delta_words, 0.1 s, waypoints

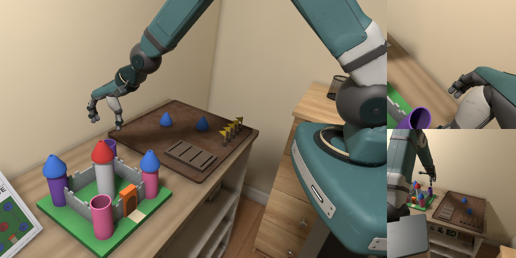R -216 388 657, -4 100 -3, -91 -3 42, 68, tips 15 5 124, 21 88 126, 5 88 125. Base. Camera 557, 4 51 86, 100 -9 0

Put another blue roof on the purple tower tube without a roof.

R right 47 down 17 away 85 tipaway 1 cw 8 tipright 1 open 1t500500500i500500500m500500500 B500500500
